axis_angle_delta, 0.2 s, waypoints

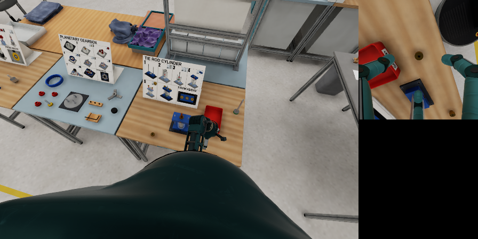R 464 -59 904, 1 0 -100, -54 84 -1, 97, tips 0 -57 153, 49 28 153, -49 28 153. Base. Camera 95 14 1720, 48 11 -87, 21 -98 0

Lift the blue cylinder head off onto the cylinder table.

position: 0.8 1.2 6.0; rotation: 0.02 0.04 1.00 9.5; gripper: 10.3; thumb: 0.0 -0.3 0.0; index: 0.3 0.2 0.0; middle: -0.3 0.2 0.0
base: 0.0 0.0 0.0
